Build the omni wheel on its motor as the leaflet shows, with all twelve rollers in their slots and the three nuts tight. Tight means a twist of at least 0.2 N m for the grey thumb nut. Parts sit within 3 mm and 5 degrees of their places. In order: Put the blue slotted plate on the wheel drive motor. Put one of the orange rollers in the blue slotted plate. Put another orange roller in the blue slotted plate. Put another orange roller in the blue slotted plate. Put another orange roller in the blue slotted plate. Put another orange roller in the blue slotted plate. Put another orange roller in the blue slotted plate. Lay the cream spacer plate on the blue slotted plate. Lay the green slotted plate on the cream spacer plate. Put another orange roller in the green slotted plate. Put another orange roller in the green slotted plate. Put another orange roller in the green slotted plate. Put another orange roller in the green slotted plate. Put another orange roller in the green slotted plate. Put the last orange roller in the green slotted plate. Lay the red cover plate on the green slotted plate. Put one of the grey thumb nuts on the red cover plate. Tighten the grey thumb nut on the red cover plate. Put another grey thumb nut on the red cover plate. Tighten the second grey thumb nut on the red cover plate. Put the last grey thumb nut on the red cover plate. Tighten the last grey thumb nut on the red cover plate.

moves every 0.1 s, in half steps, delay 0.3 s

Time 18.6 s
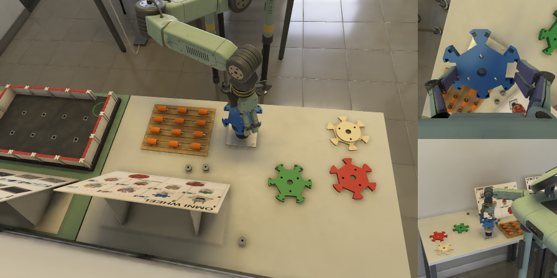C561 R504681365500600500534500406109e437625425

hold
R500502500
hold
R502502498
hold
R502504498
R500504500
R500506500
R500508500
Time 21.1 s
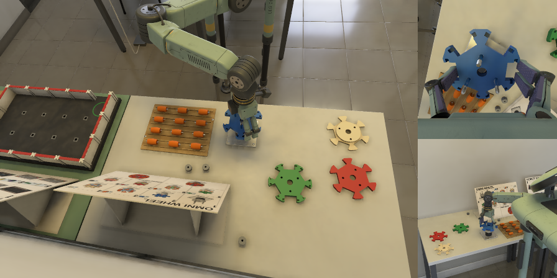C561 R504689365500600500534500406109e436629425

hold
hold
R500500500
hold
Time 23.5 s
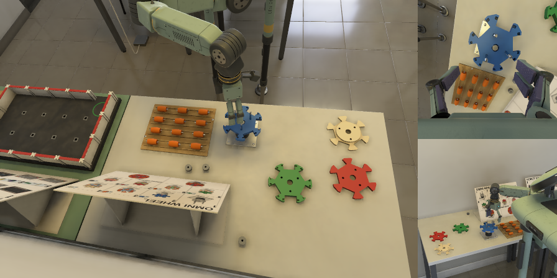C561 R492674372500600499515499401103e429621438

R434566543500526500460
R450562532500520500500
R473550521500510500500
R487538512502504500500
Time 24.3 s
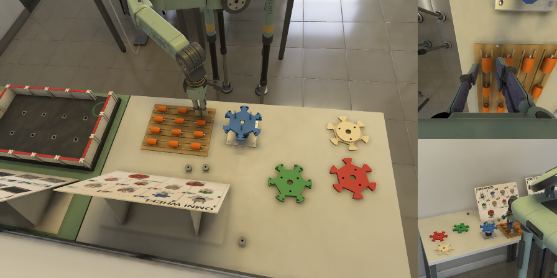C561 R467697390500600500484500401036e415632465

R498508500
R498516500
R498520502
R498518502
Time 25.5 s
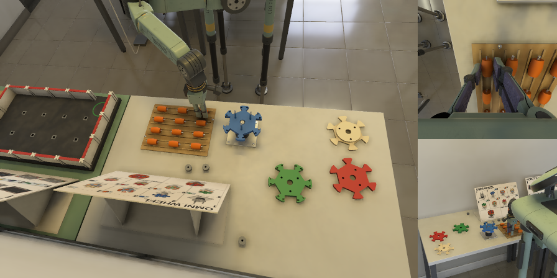C561 R466703391500600500483500401023e415635465

hold
R500498500
R500488500
R500472500
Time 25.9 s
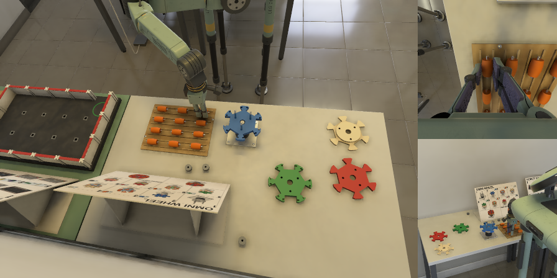C561 R466703391500600500483500401023e415635465

R502444498
R511418496500502500500
R529400490500510500500
R550396486500518500500
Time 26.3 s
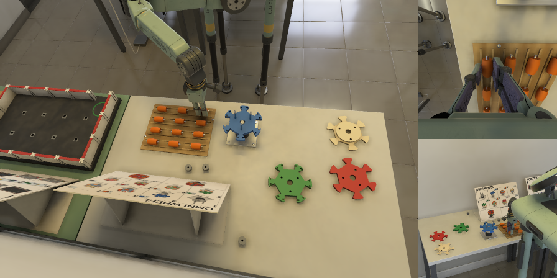C561 R467699391500600500483500401022e415634465

R576402481500528500500
R594420479500534500500
R610440472500536498500e545468411
R613462467500536498500e549486402
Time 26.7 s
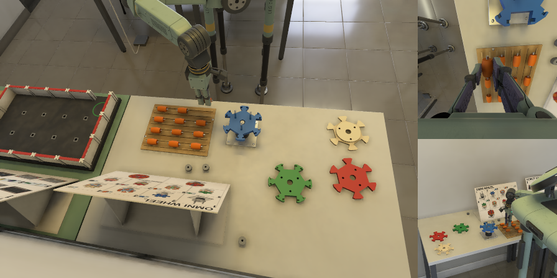C561 R474679389500600499475499403022e418623462

R613486467500536498500e552504399
R611508470500534500500e553512403
R586536479500526500500e542518427
R558554486498518500500e529518451
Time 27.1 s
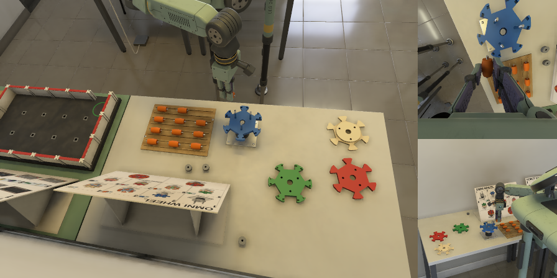C561 R496668383500600500451500413022e427615446

R532560493498510498500e512522474
R515554497
R502542498
R498526500
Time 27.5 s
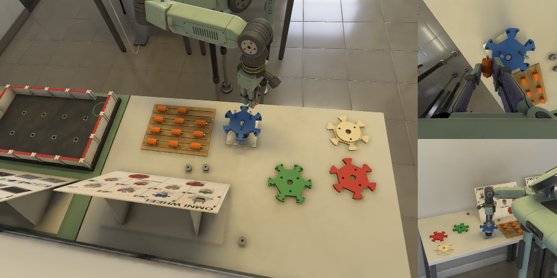C561 R512675379499600500437500423022e437617429

R498512502
hold
hold
hold
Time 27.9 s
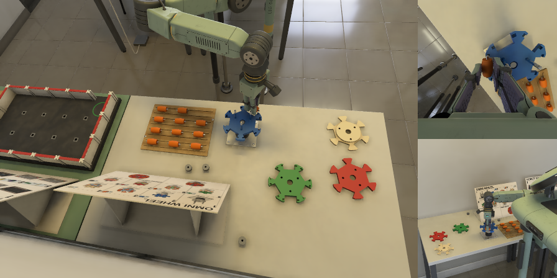C561 R513683378500600500436500423022e437621427

R498500498
R497502497
R497504497
R498508500
R500510500
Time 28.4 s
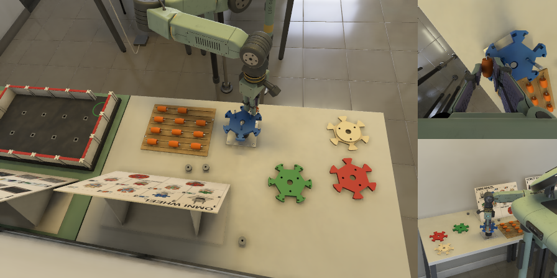C561 R513683378500600500436500423022e437621428

R500514500
R500512498
hold
hold
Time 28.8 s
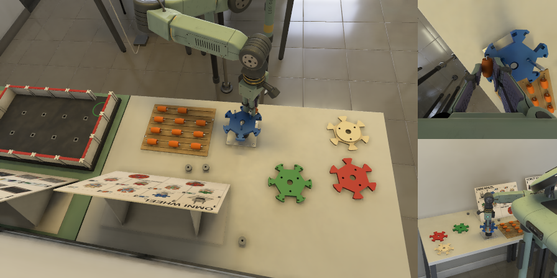C561 R512685378500600500436500423022e436622427

R500500500500500500515
R500500500500500500505
hold
hold
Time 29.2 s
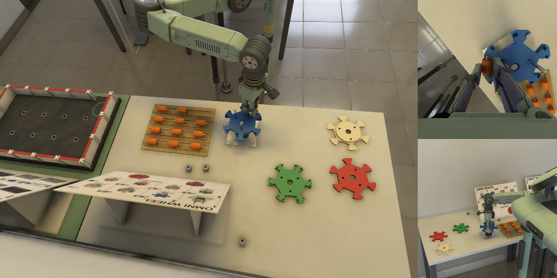C561 R513686378500600500436500423022e436623427

R497500497
R497490497
R495476497
R491446496500498500500
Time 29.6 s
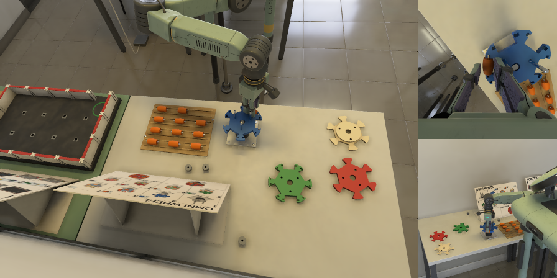C561 R513686379500600500436500423027e436623427

R485420495500494500509
R466410497500486500500
R443420498500478500500
R418452501500474500500
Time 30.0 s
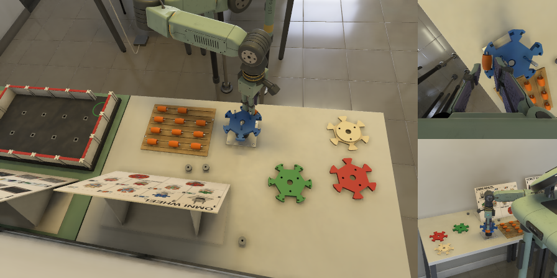C561 R512679378500600500437500422028e436621428

R400490499502472502500
R388524499502472502500
R388544499500472500500
R389564501500472500500
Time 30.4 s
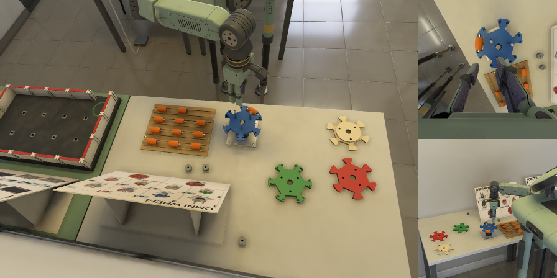C561 R499666378501600499450500413036e432617436

R400576501500472502500
R422586502502474502500
R440588502500476502500
R463580502500482502500
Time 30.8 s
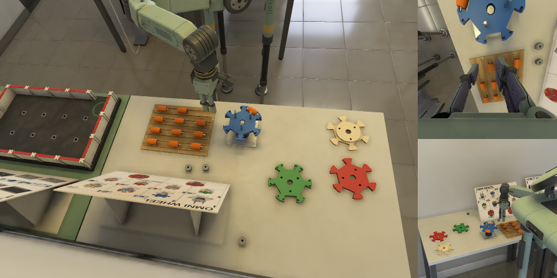C561 R476676378501600500468500405036e422627448

R481566502500490502500
R498544502500496500500
R500530502
R498514502
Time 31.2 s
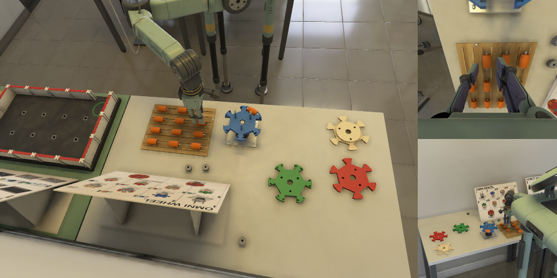C561 R465693378500600500483500402036e418638454

hold
hold
hold
R500508500
